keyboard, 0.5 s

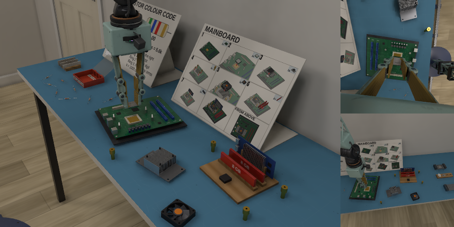R -125 530 986, 0 100 0, -90 0 -43, 29. Camera 632, 0 51 86, 100 0 0

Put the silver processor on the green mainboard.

> d1 f7 x6
